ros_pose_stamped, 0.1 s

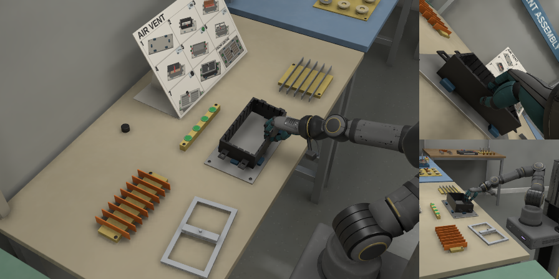R 392 -249 911, 48 -5 -88, 88 3 48, 3, tips 12 30 105, 20 46 106, 5 46 106. Base. Camera 23 696 1922, 36 -60 -71, -86 -50 -2
pose: {position: {x: 0.3917, y: -0.2490, z: 0.9114}, orientation: {x: 0.681, y: 0.690, z: 0.155, w: 0.192}}
gripper: {position: 0.0034}
thumb: {thumb_x: 0.0124, thumb_y: 0.0305, thumb_z: 0.1046}
index: {index_x: 0.0199, index_y: 0.0464, index_z: 0.1056}
middle: {middle_x: 0.0048, middle_y: 0.0464, middle_z: 0.1057}
base: {forward: 0.0000, left: 0.0000, turn_left: 0.000}

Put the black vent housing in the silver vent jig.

pose: {position: {x: 0.3913, y: -0.2470, z: 0.9094}, orientation: {x: 0.686, y: 0.695, z: 0.137, w: 0.167}}
gripper: {position: 0.0003}
thumb: {thumb_x: 0.0134, thumb_y: 0.0400, thumb_z: 0.1018}
index: {index_x: 0.0192, index_y: 0.0409, index_z: 0.1037}
middle: {middle_x: 0.0046, middle_y: 0.0415, middle_z: 0.1032}
base: {forward: 0.0001, left: 0.0000, turn_left: 0.000}
